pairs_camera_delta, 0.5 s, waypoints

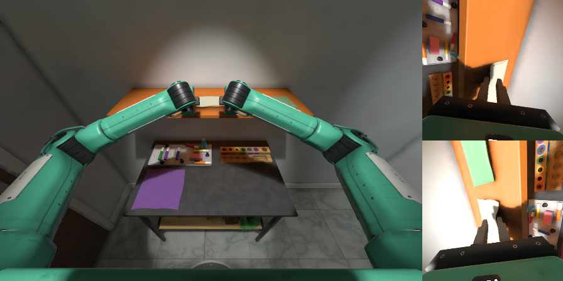R 77 -172 652, 0 -15 99, 0 99 15, 21. L -91 -170 652, 0 -15 99, 0 -99 -15, 17. Base. Head 0 43. Camera 770, 0 -73 -68

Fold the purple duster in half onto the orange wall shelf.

R: position x=+1 y=+8 z=-35 rotation rx=-0.1 ry=+0.1 rz=+0.0 | L: position x=+1 y=+7 z=-36 rotation rx=-0.1 ry=-0.4 rz=-0.3 grip=+3 | base forward=+0 left=+0 turn_left=+0.0 | head pan=+0.2 tilt=+0.0
